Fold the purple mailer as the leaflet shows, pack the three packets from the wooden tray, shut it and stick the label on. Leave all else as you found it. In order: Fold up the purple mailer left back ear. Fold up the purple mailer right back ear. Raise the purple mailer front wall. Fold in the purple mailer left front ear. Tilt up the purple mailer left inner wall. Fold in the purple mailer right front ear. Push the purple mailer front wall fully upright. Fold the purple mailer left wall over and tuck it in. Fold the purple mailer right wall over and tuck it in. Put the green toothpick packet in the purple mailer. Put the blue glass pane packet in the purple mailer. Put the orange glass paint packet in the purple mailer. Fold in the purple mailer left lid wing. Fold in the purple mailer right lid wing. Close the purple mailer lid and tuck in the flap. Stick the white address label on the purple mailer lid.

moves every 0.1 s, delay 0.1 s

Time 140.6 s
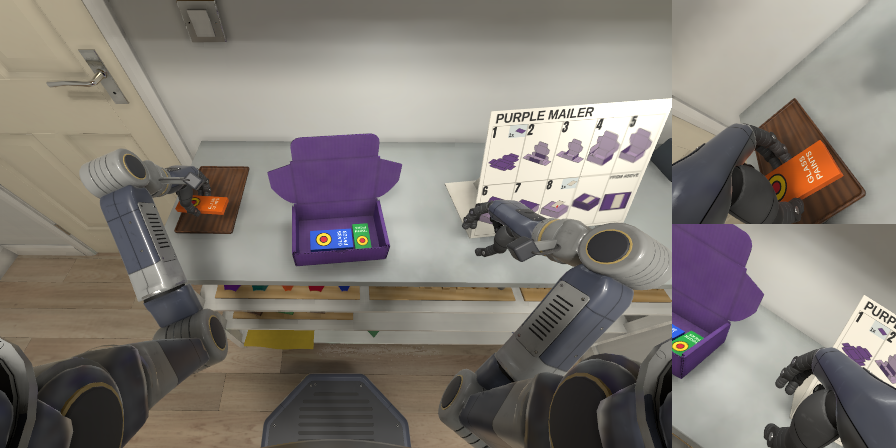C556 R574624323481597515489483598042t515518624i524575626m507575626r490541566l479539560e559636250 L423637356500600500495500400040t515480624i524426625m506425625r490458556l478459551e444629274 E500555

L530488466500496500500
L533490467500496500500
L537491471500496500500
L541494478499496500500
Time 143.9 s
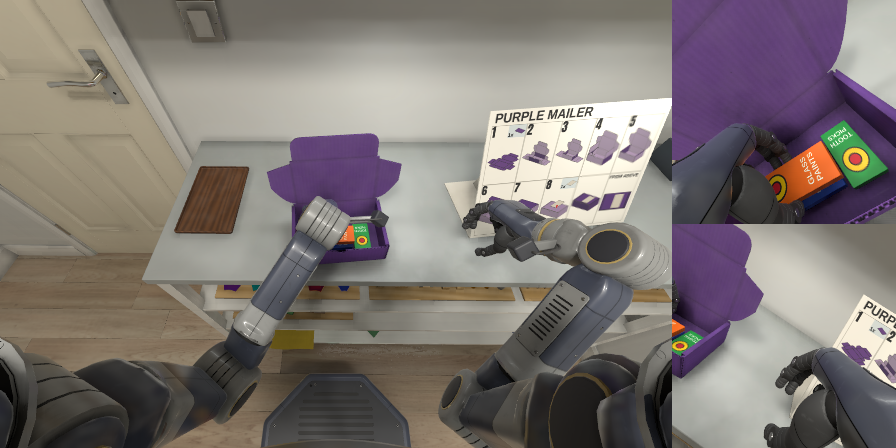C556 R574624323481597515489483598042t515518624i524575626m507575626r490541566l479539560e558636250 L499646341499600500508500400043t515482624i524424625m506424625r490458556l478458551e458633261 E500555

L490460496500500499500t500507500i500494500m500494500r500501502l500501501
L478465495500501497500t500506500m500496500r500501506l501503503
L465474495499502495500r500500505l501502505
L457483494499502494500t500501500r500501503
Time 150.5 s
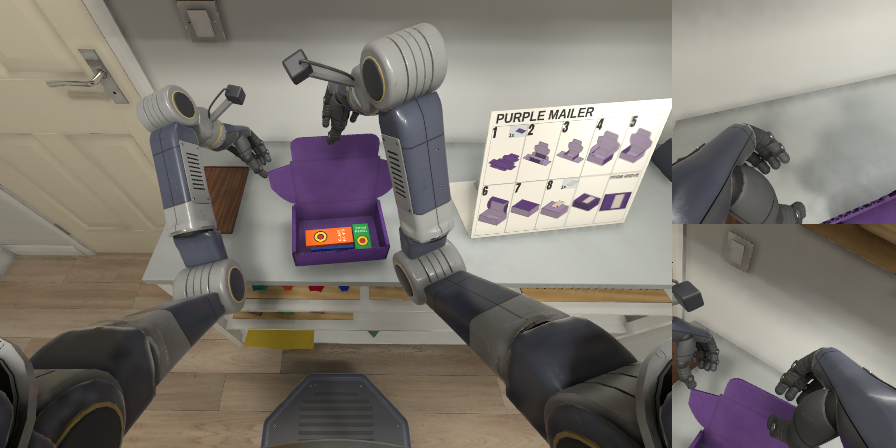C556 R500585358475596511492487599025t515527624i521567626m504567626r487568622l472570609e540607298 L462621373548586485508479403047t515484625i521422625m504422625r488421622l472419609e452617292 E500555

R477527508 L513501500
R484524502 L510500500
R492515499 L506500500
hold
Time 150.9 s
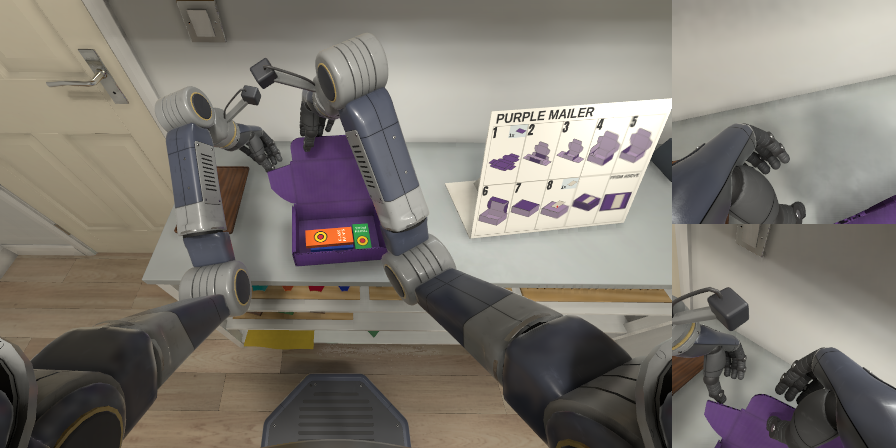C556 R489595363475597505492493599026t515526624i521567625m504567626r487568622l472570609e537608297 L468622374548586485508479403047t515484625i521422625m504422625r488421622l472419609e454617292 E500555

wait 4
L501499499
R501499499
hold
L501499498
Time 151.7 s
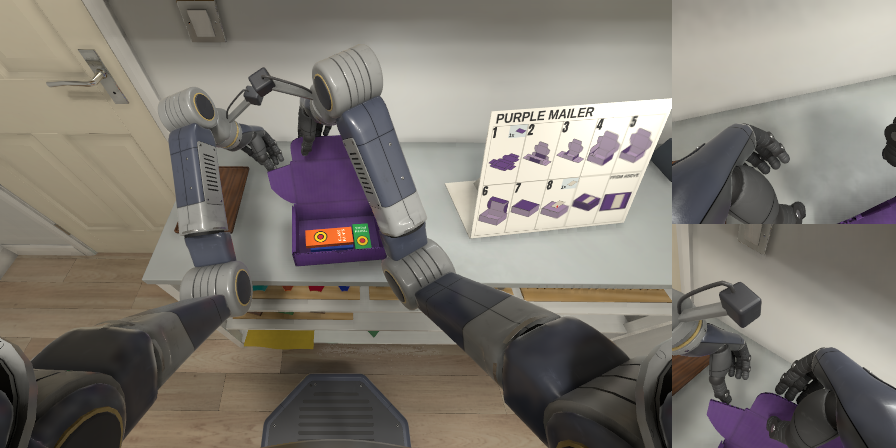C556 R488597363475597505492493599026t515526624i521567625m504567626r487568622l472570609e537609296 L469622374548586486508479403047t515484625i521422625m504422625r488421622l472419609e454617292 E500555

R501499499
L501499499
Rt500505500i500495500m500494499r500495500l500495500
R501499500
Ri500494500m500494500r500495500l500495500
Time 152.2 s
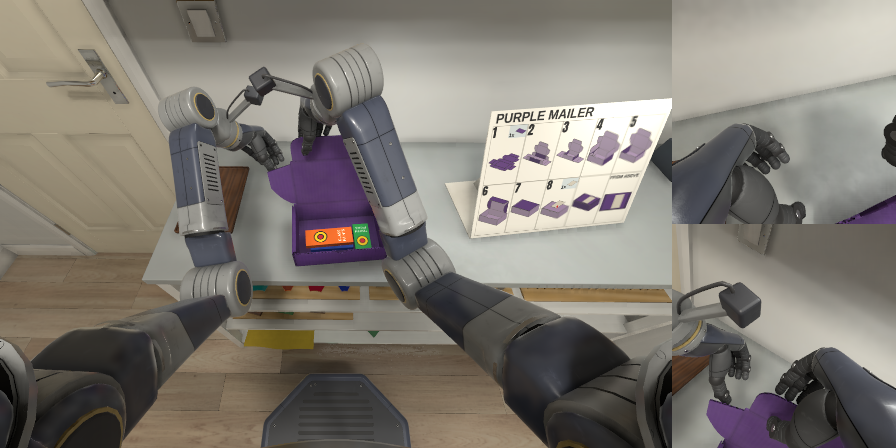C556 R488597363475597505492493599024t515527624i521566626m504566626r487567622l472569609e537609296 L469622374548586486508479403047t515484625i521422625m504422625r488421622l472419609e455617292 E500555

R500500500t500504500i500494500m500495500r500495500l500494500 L500499500
R500500500t500504500i500494500m500495500r500495500l500494500
Rt500504500i500494500m500495500r500495500l500494500
Rt500504500i500494500m500495500r500495500l500494500 L500499498
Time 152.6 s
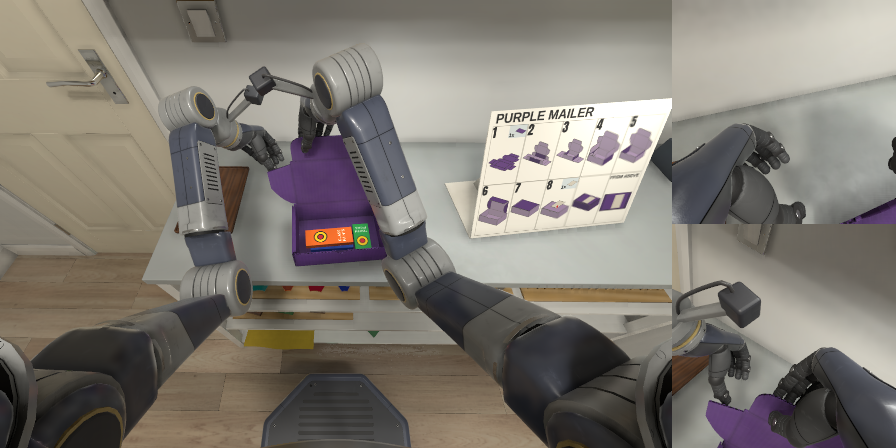C556 R488597363475597505492493599010t515533624i521558626m504558625r487560622l472561609e537608296 L469622374548586485508479403047t515484625i521422625m504422625r488421622l472419609e455617292 E500555

Rt500504500i500494500m500495500r500495500l500494500 L499499495
Rt500504500m500495500r500495500 L498499493
Rt500505500r500495500 L497499492
Rt501511496i499492497m500497498r500493500l501495500 L497498488502497498500
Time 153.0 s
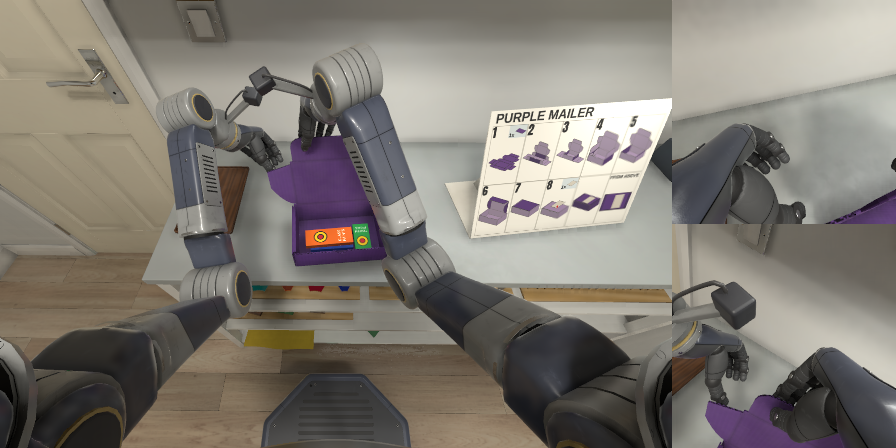C556 R488597364475597505492493599001t515537625i521553626m504552626r487554622l472554610e537608296 L468622373548586486508479403047t515484625i521422625m504422625r488421622l472419609e454617291 E500555

Rt503523490i499486494m501495496 L498497481505493495500
Rt504533483i498481491m501492495r501495498 L500497476507491491500
R501499499t504533483i498483492r501494497l501497499 L503497475509490489500
Rt504534483i497483492 L508498478510491489500t499503499
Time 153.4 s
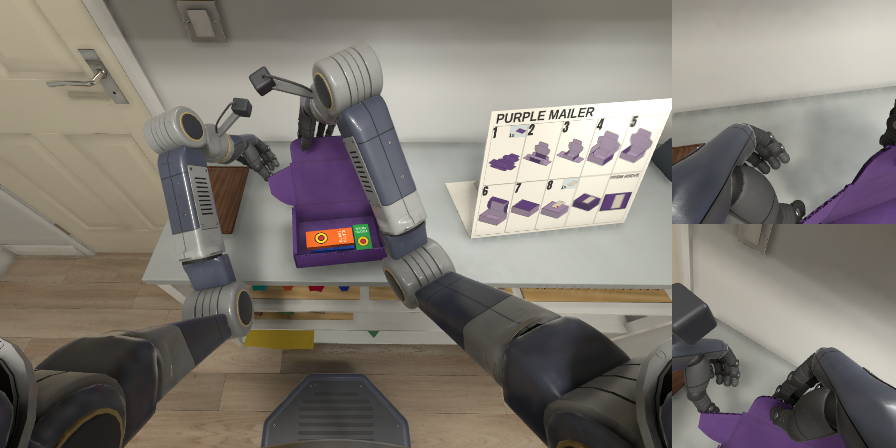C556 R488597363475597505491493599000t515537624i522550625m505550624r487550623l472551610e537608296 L467621366556583496515485402046t516483625i521422625m504422625r488421622l472419609e455624283 E500555

L513499481511493489500
Rt504533484r502494497 L518501485510493489500t499504500
L524502490509492489500t500505500
L527504498507493491500t501506501
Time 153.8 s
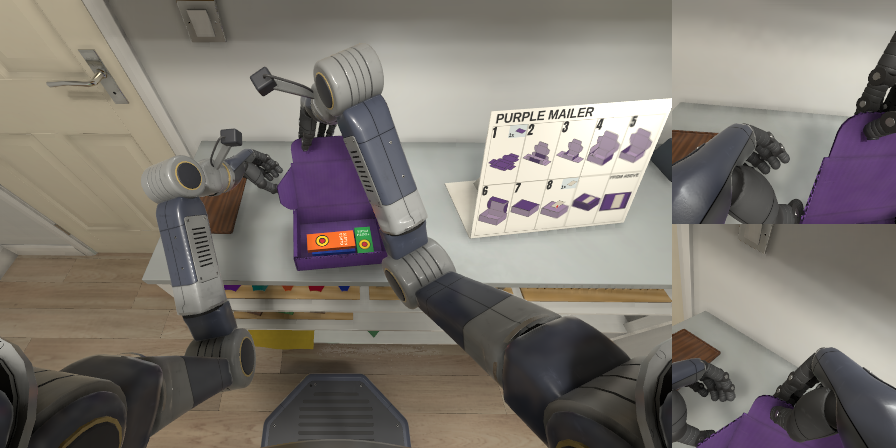C556 R489597364475597504491493599000t515538624i521550626m505550624r487549622l472551610e537608296 L472620359568572516527496404044t514481623i521422625m504422625r488421622l472419609e457632265 E500555

L527506508504495493500t502506501
L523507516503499493500
L516507520502503493500
L507503511t503501500
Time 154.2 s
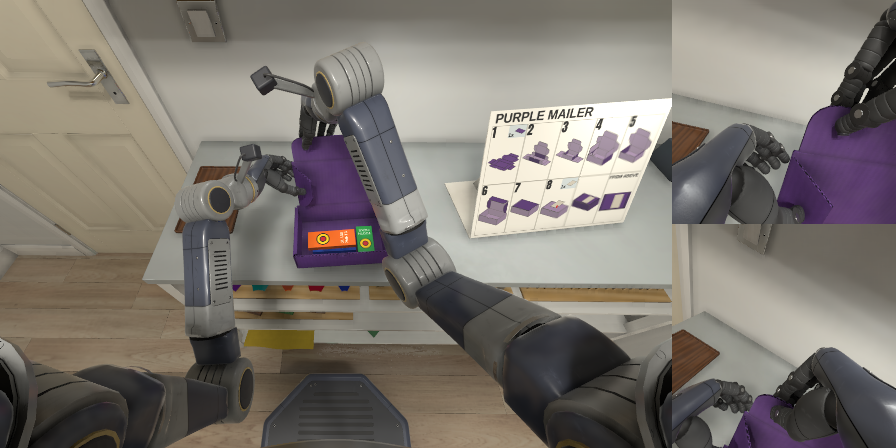C556 R489597364475597505491493599000t516538624i521551626m505550624r487549622l472550610e537608297 L483622362575561526533500406050t513487624i521422625m504422625r488421622l472419609e457634258 E500555

Ri497480491r501496498 L497497493500498502500t503499500
L487493481499497506500t503497500
L478491480498500508500t502496500
L474491487497503508500t502496500
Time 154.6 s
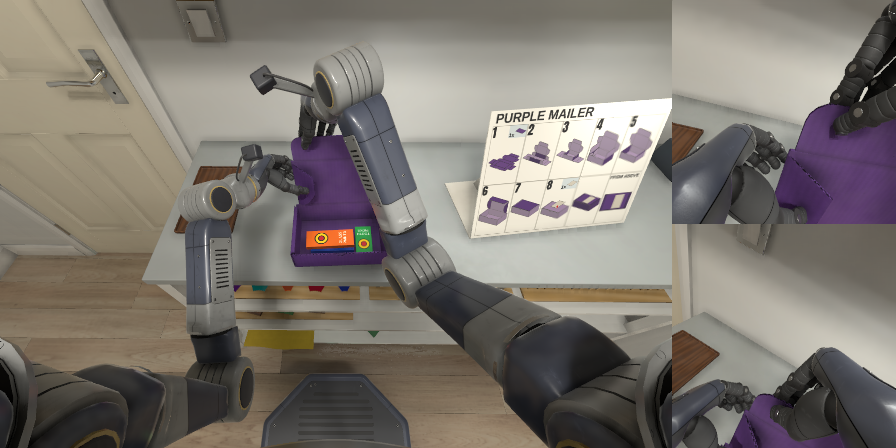C556 R488597364475597505491493599000t516539624i522551626m505550624r488549622l472549609e537608296 L482622361574562525532500405052t515489624i521422625m504422625r488421622l472419609e457634258 E500555

L475492494497506508500t501497500
L482493497498506506500t499499500
L492496498
hold
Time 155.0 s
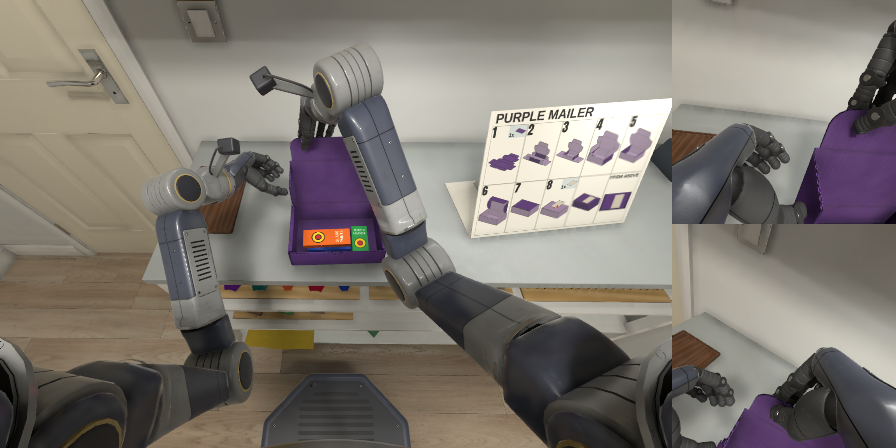C556 R488597364475597505491493599000t516539624i522551626m505550624r488549622l472549609e537608296 L472619357569570518526500403048t516485624i521422625m504422625r488421622l472419609e456633263 E500555

hold
Rt503532483m500494497l501499499
hold
Rt503531485i497483493 Lt500499500r500501500
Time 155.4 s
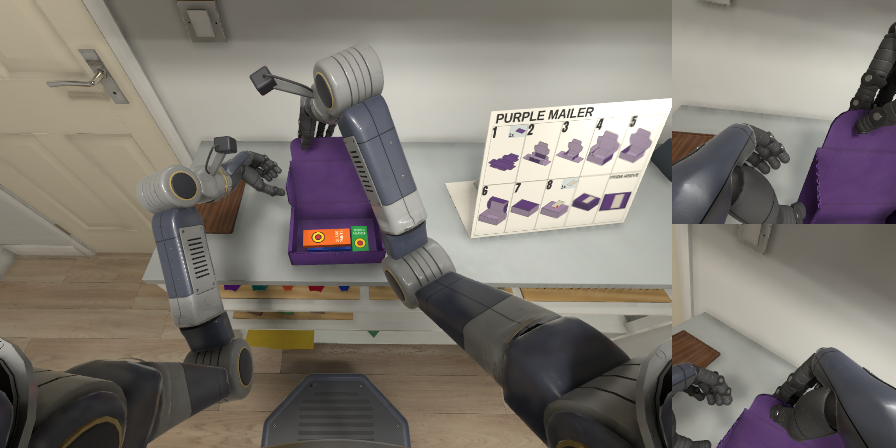C556 R488597364475597505491493599000t516539624i522551626m504550625r488549622l473549609e537608296 L471619357568571518525500403048t515485624i521422625m504422625r488421622l472419609e456633264 E500555

R500498499t501516494i498491497m500497499r500498499 L501498499t500491500i500509500m500508500r500509500l500509500
R500497499t500499500i501500500m501500500r500501500l500500501 L501495499t500495500i500502500m500501500r499506500l500506500
R501497499t500499500i501502501m500502500r500502500l500502500 L500494499t501485497i500507499m500503499r500505500l500505500
R501497499t500498500i500503501m500503500r500503500l500503500 L500494499t500497500i500504500m500504500r500504500l500504500
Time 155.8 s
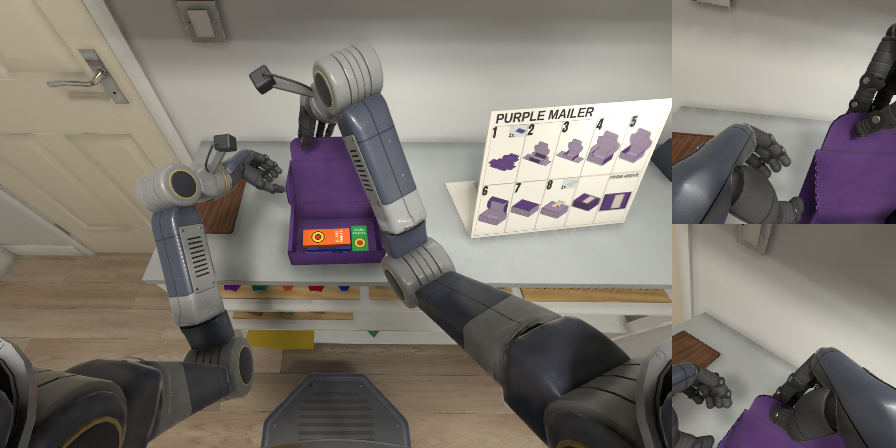C556 R488596364475597505491493599000t516536625i522551626m505551625r488549622l472549610e537608296 L471618358568571518526500403038t516479624i521426625m504425625r487427622l472426609e456633264 E500555

R509494498500502500500t500498500i500504501m500504500r500504500l500504500 L499488501501503503500t499498501m500504501
R523490498499504500500t500492499i500514500m500509500r500511500l500513500 L496479503502509507500i500502501m500503501
R538489499498504501500t499485499i499517499m500511499r500519500l499518500 L495474504501513509500t500498500i500501500m500501500
R547491501498503503500t499480500i499519499m500521501r500522500l499523500 L497472504501514510500t501485496i500508498m500504499
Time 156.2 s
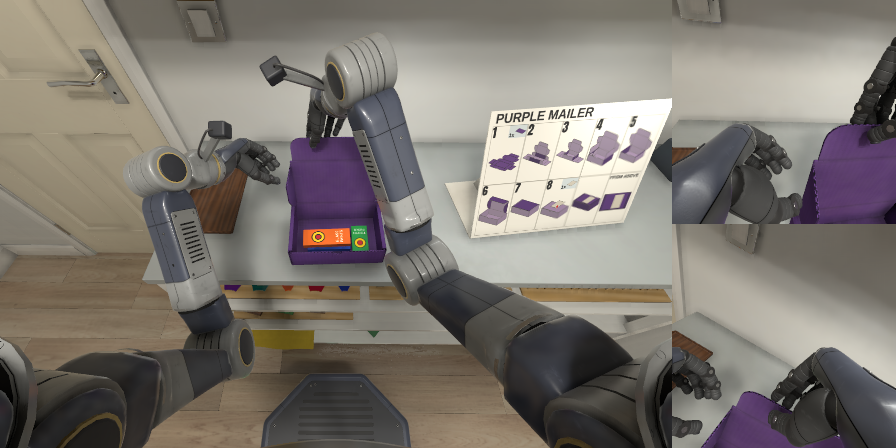C556 R495593364475597505495494600013t516531624i522560627m505558625r488558622l473558609e538608297 L470611359565575513517503401030t515475625i521431625m504429625r488431622l472429609e456630271 E500555

R551495503499501505500t499487501i499515499r500514500l500515501 L504472505501511512500t500500499i500501500m500502500
R552498504500500506500t500494500m500513500r500509500l501511500 L513474505501506515500t499504501
R552502506500500506500t500499500m499505500 L523478504500502517500t499508502
R550508509499500506500r500503500 L530481504500499517500
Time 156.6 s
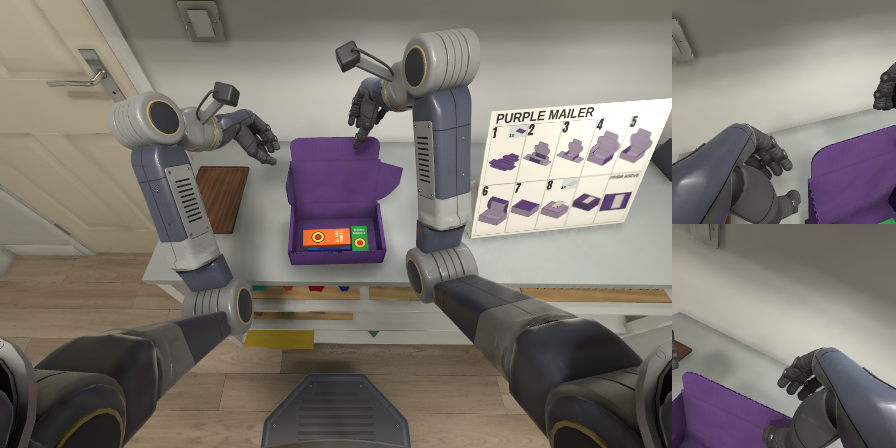C556 R517592365468595505498494600047t515516624i521578626m505577625r487577622l472579610e546610297 L472600361550586506503505400026t515473624i521433625m504431625r488431622l472429609e455622286 E500555

R548514513499500505500 L537486504500499514500
R546519516500500505500 L545492503500499511500
R541522516499499505500 L549496502500499509500
R535526515498500505500 L550498501500500508500
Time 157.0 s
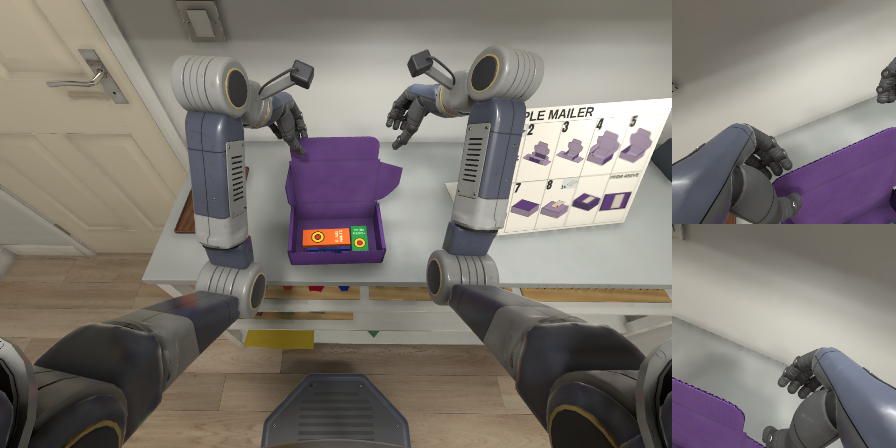C556 R537598372460592503497495600048t515515624i521578626m504578625r487579622l473580610e555613295 L489596362531595506503505400028t515475625i521432625m504431625r488431622l472429609e461615293 E500555

R519532512493501504500 L550499500500500506500
R498538508487500503500 L548500500501500503500
R486537504485500502500 L542501500
R483531502486501501500 L533501500501500500500
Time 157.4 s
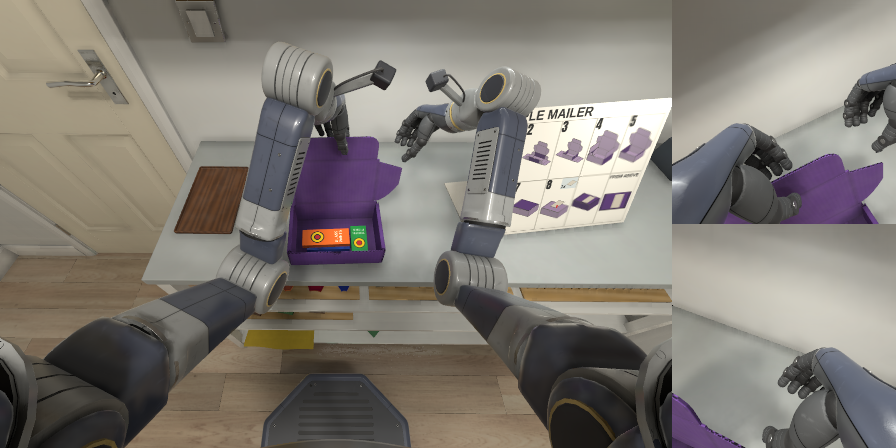C556 R542614376454588490497510599048t515515624i521578626m504578625r487579622l473580610e558614295 L510596363524597506503506400028t515475625i521432625m504431625r488431622l472429609e470610295 E500555

R488520501491501500500 L521500499
hold
L501499498
R499499498500500500500
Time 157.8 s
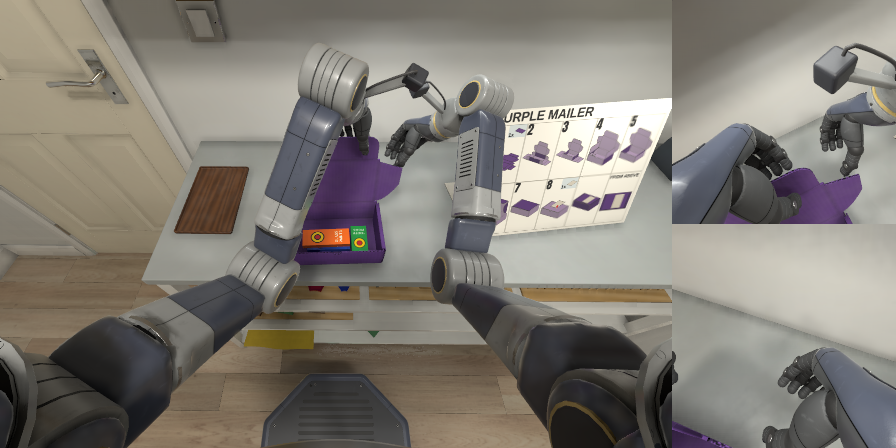C556 R538621376453586481498520598048t515515624i521578626m504578625r487579622l473580610e557613295 L518596363523597507503506400028t515475625i521432625m504431625r488431622l472429609e474609295 E500555

hold
hold
L499500500501500500500
R499499499 L498500500
R498499499
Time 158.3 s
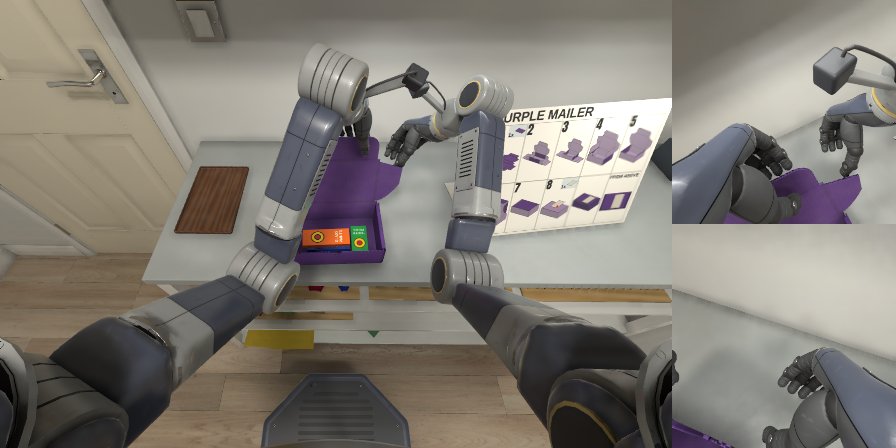C556 R538621376453586480497521598048t515515624i521578626m504578625r487579622l473580610e557613295 L518596363524597507503507400028t515475625i521432625m504431625r488431622l472429609e474609295 E500555

hold
hold
Lt500498500i500501500m500501500r500501500l500501500
R498500500 Lt500494500i500505500m500505500r500506500l500505500
R497501500 Ll500505500
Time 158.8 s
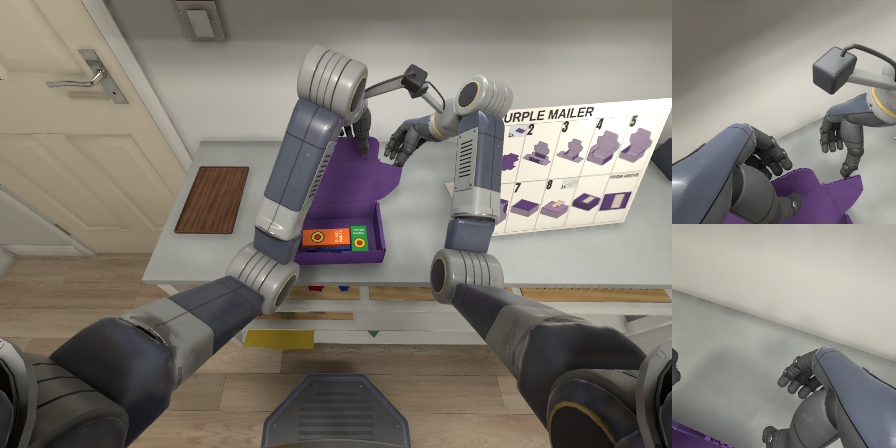C556 R538621376453586480497521598048t515515624i521578626m504578625r487579622l473580610e557613295 L518597363524597508503507400027t515474625i521432625m504431625r488431622l472429609e474609295 E500555

R496502499 L499499500t500495500i500505500m500505500r500506500l500506500
R496502499 Lt500495500i500505500m500505500r500506500l500506500
R496501499 Lt500495500i500505500m500505500r500506500l500506500
R497501499 Lt500495500i500506500m500505500r500506500l500506500
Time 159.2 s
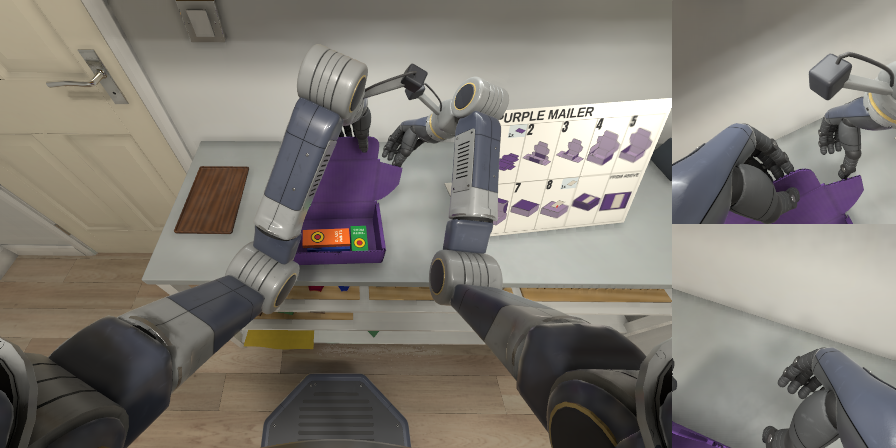C556 R536622377453586481497521598048t515515624i521578626m504578625r487579622l473580610e556613295 L518597364524597508503507400014t515468625i521439626m504438625r488439622l472437609e474609295 E500555

R500500496 L499500499t500495500i500506500m500505500r500506500l500506500
R502499494 Lt500495500i500506500m500505500r500506500l501506500
R503499493 L499499499t500495500i500506500m500505500l501505500
R503499492 Lt500499500i500502500m500505500r500501499
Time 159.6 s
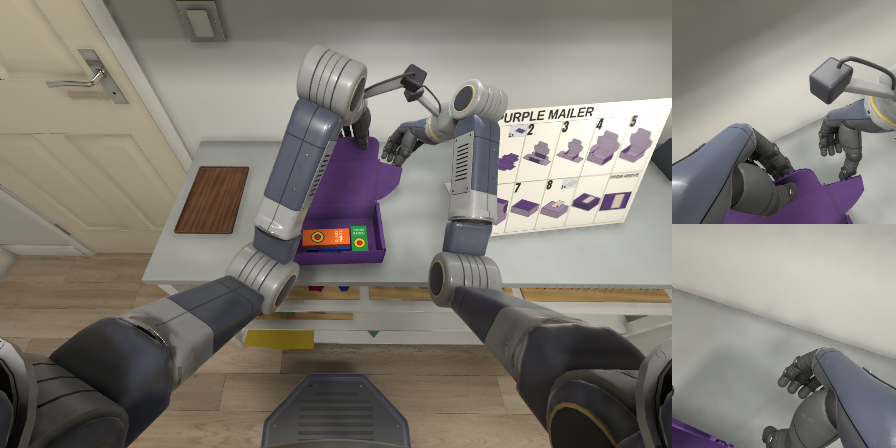C556 R536622376453586480497521598048t515515624i521578626m504578625r487579622l473580610e556614294 L518597364524597508503507400002t515462625i521445626m504444625r488446622l472444610e474609295 E500555

R503498487502504503500 Lt501491497i500505498m500501499r500502499l500504500
R503497481505507507500 Lt502478491i499511495m500503497r500503498l500502499
R502497478506508510500 Lt504466484i499514493m500506496r500504498l501502499
R500498478507509510500 Lt505463481i499515493l501503499
